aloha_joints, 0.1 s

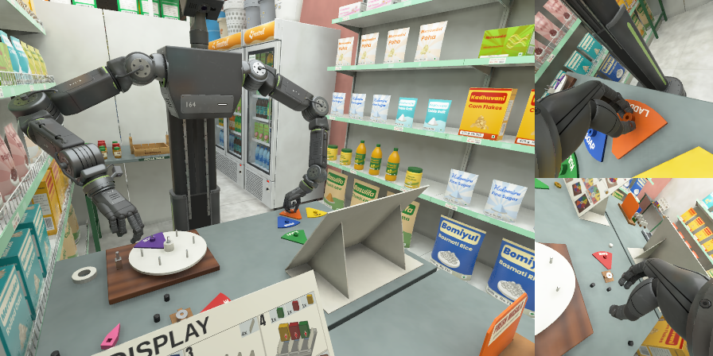R joints 4 67 -28 107 69 -40 -13, 440 -320 188, 0 0 -100, 82 57 0, 38, tips 13 14 104, 20 64 105, 6 65 105, -9 34 55, -18 33 50. L joints 30 67 -93 86 117 -44 -130, 215 335 17, 0 0 -100, 50 86 0, 11, tips 13 -24 105, 20 -47 106, 6 -48 105, -8 -34 54, -18 -33 49. Torso joints 937. Base. Camera 1103 -332 540, -81 49 -32, 51 86 3
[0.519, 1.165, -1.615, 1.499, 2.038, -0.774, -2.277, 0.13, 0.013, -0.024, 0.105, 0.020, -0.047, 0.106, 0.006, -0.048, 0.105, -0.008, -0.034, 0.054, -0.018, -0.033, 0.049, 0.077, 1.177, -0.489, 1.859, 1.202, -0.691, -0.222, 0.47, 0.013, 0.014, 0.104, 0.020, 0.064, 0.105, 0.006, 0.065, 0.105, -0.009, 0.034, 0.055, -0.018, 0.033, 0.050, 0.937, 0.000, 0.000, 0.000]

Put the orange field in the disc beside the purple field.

[0.521, 1.169, -1.615, 1.504, 2.037, -0.775, -2.275, 0.00, 0.014, -0.034, 0.102, 0.019, -0.042, 0.104, 0.005, -0.045, 0.104, -0.008, -0.034, 0.053, -0.017, -0.032, 0.048, 0.076, 1.177, -0.488, 1.860, 1.202, -0.691, -0.221, 0.47, 0.012, 0.014, 0.104, 0.020, 0.064, 0.105, 0.006, 0.064, 0.105, -0.009, 0.034, 0.054, -0.017, 0.033, 0.050, 0.937, 0.000, 0.000, 0.000]
